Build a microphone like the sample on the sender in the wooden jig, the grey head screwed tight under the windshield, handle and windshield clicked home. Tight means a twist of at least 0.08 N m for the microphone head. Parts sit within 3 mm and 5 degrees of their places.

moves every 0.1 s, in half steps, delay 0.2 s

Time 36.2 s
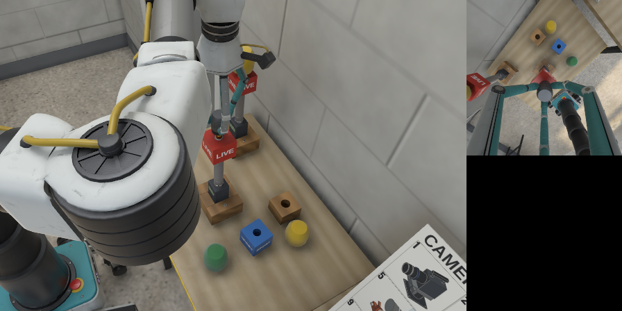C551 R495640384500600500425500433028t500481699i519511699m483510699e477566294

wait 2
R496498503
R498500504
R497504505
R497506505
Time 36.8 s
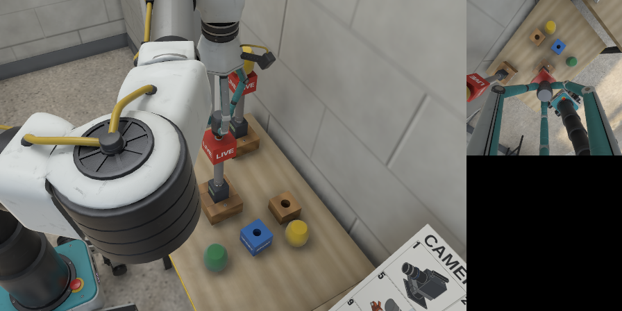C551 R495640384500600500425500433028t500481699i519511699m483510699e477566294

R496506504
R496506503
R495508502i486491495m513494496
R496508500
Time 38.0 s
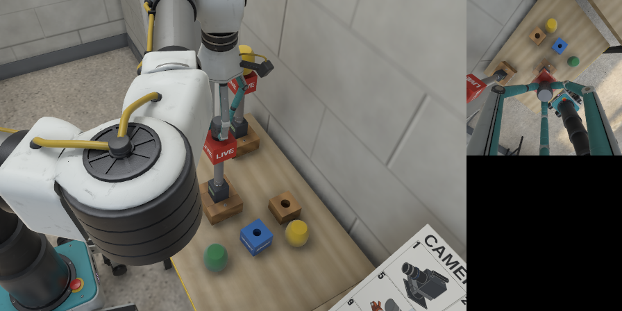C551 R495645384500600500425500433028t500481699i519511699m483511699e477568295

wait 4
R497498501501546498500
R500498500501594498500
R500498500500628500500e498496495
R500498500500636500500m511492496
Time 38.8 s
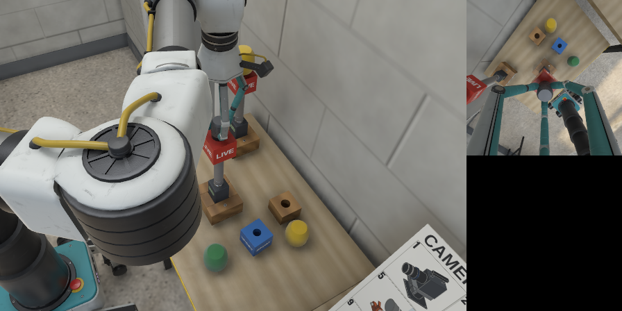C551 R495645384500600500417500445028t500481699i519510699m483511699e477568294

R498498499500638500500
R497498501500638500500e498496495
R498498499500638500500
R498498499500638500500
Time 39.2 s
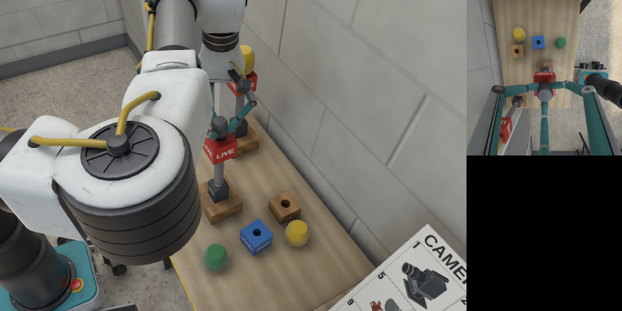C551 R495645384500600500403500524028t500481699i519511699m483510699e477567294

R496498498500638500500e498498495
R496498498500638500500
R496498498500638500500e497490496
R496498500500638500500
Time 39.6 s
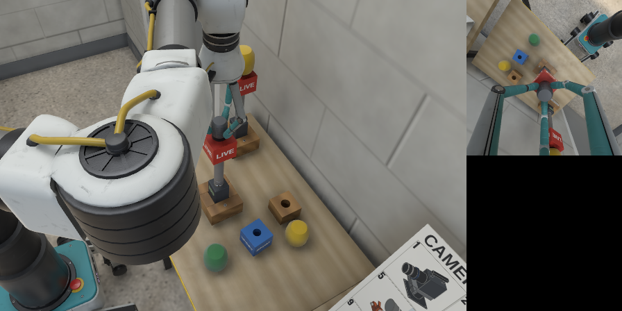C551 R495645384500600500453500588028t500481699i519511699m483510699e477566294

R496498500500638500500
R494498499500638500500t501509497i485492494
R496498500500638500500e499496497
R495498502500638500500
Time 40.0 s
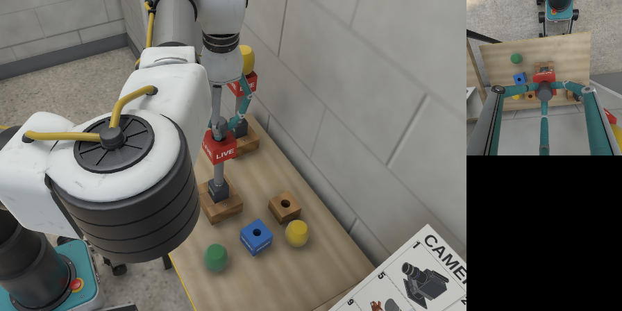C551 R495645384500600500534500594028t500481699i519511699m483510699e477565294

R495498502500638500500e498488499
R495498502500638500500
R495498502500638500500
R496498503500638500500
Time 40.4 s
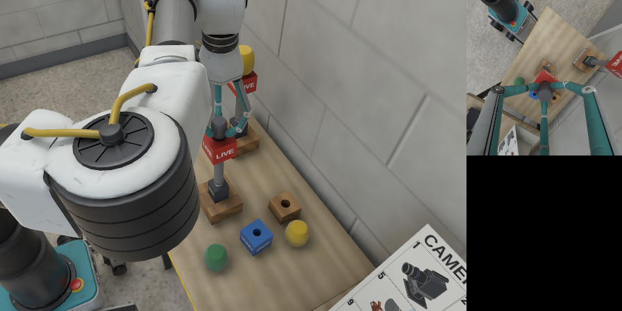C551 R494645383499600500593501537028t500481699i518511698m483510699e477564294

R496498503500638500500e499496497
R496498503500638500500
R496498503501638498500e498490499
R496498503501630498500
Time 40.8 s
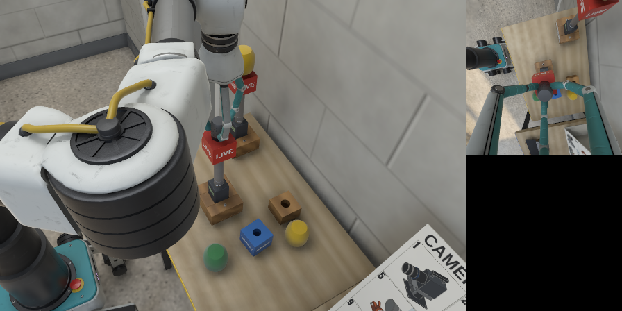C551 R494645384499600500589501455028t500481699i518511698m483510699e477563294

R496496503500592500500
hold
R497498501500514500500
hold
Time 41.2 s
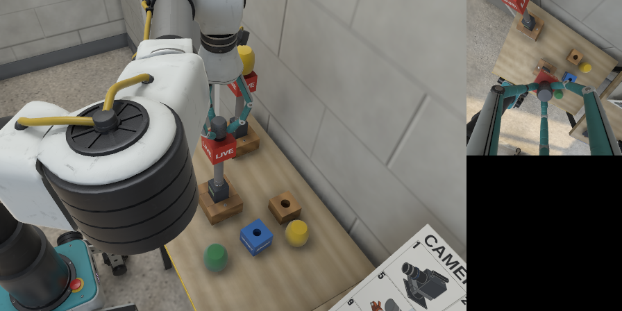C551 R494645384499600500540501408028t500480699i518511698m483510699e477562295

Ri486492495m512494496
Rt500507499i489494497m509496498
R497498501500492500500t500502499i496498499m503498499
R497498501500476500500t500499500i501500500m499500500
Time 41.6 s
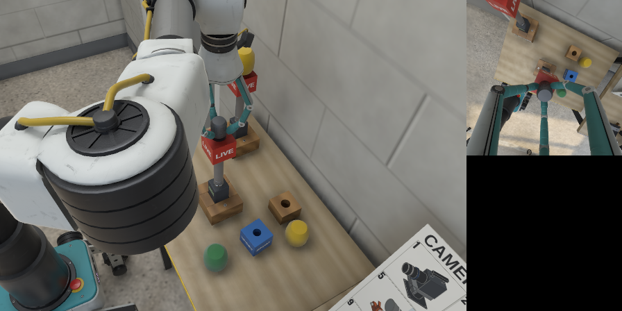C551 R494645384500600501537501407028t500481699i518511698m483510699e477562294

R497498501500438500500t500499500i501500500
R497498501500402500500t500498500i502501500m499501500e500506496
R497498501501376498500t500498500i502501500m498502500
R496498498501366498500t500497500i503501500m497502500e499502497
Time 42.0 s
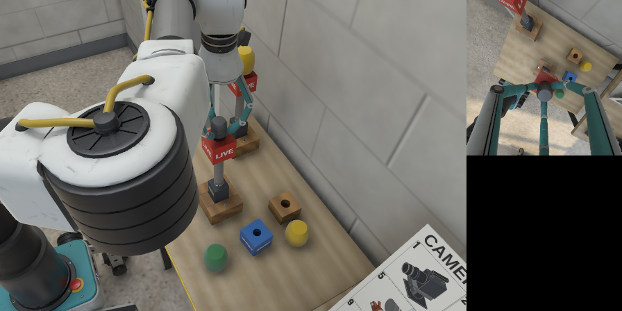C551 R494645384499600500557501418032t500479699i520512699m481510699e477563294

R496498498498364499500t500497500i502501500m497502500
R498496499498362499500t500497500
R500496500500362500500m498501500
R500498500500362500500e500510496
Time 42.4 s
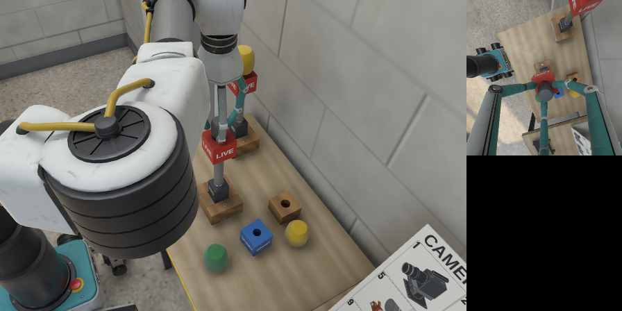C551 R494645384500600500599500485039t500475699i523513699m478513699e477563294

R500498500500364500500t500499500
R499498502500364500500
R499498502500364500500e500506496
R497498501500364500500
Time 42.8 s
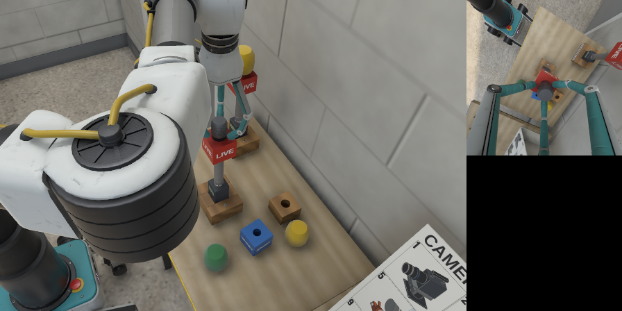C551 R495645383500600500577500563041t500473699i523513699m477513699e477565294

R497498501498364499500
R497498501498362499500e500504500
R498498504500362500500
R498496504500362500500
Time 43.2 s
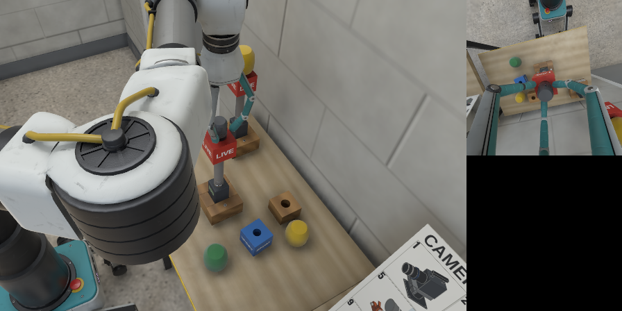C551 R495645383500600500505500600041t500473699i523513699m477513699e477566294

R498496504500364500500
R498498504500364500500e500508496
R496498503500364500500
R496496504501362498500e499500497
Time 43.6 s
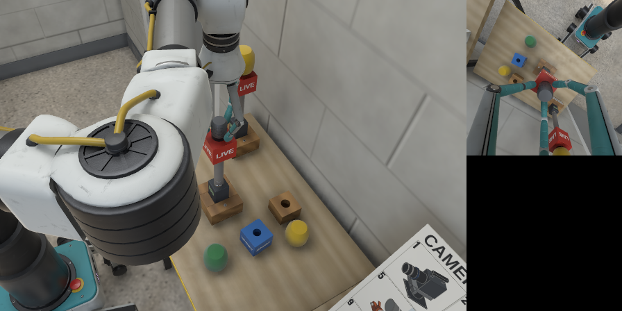C551 R495645384500600500429500571041t500473699i523513699m477513699e477567294

R496498503501362498500
R496498503501362498500
R496496503500364500500e499504497
R495498502498372499500
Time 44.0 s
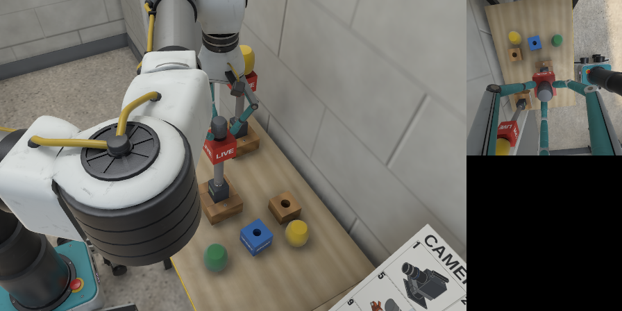C551 R495645384500600500400500494041t500473699i523513699m477513699e477568294

R495498502498410499500
R495498502500454500500
R497498501
hold
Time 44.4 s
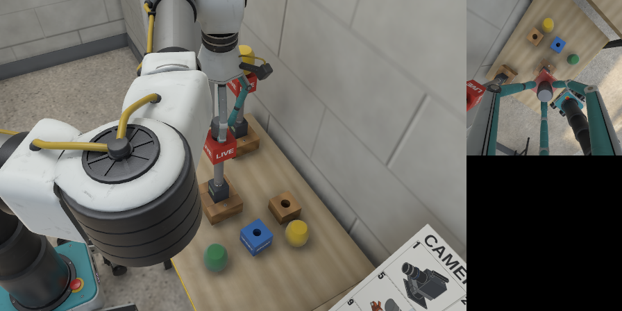C551 R495645384500600500426500433041t500473699i523513699m477513699e477568295

hold
R497498501500504500500t500502500i499499500m502499500
R496498500500508500500t500504500i497498500m504498500
R496498500500514500500
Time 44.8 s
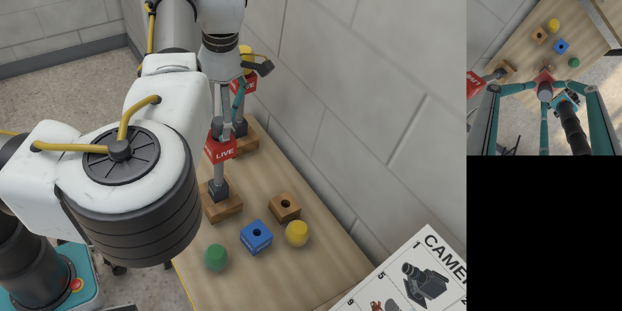C551 R495645384500600500428500430041t500473699i523513699m477513699e477569294

R497496501500522500500t500504500i497498500m504498500
R499496502501540498500t500504500i497498500m504498500
R499498502498560499500i497498500
R497498501498590499500t500501500i498499500e499498497
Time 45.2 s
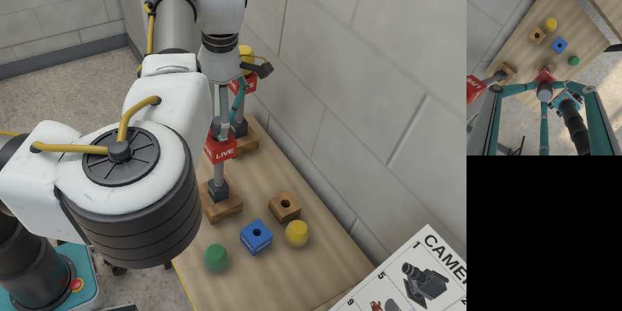C551 R495645384500600500421500438032t500478699i520511699m481511699e477569294

R498498499500618500500t500504499i493497498m507495498
R498498499500634500500t500508497i487494496m512492495e497492492
R498498499500640500500t500509497i486493495m513491495
R498498499500642500500i487494496
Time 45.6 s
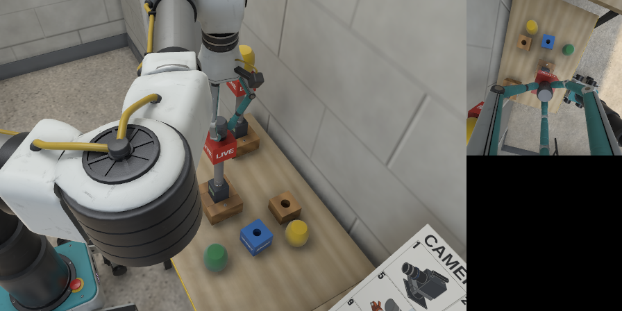C551 R495645384500600500400500491029t500480699i520510699m482511700e477568294

R497498501500642500500e498492499
R498498499500642500500
R498498499500642500500
R496496498500642500500
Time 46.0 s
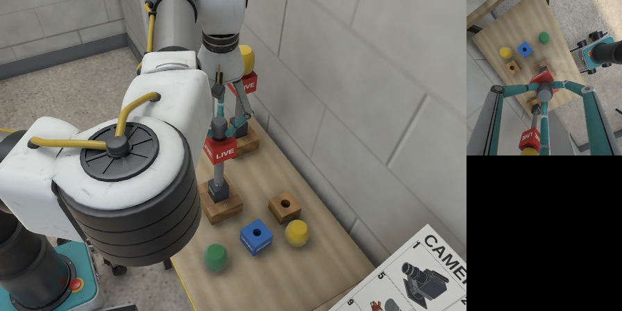C551 R495645384500600500428500570028t500480698i519510699m483510699e477566294

R496498498500642500500e498496495
R494498499500642500500
R496498500500642500500e498488499
R495498502500642500500
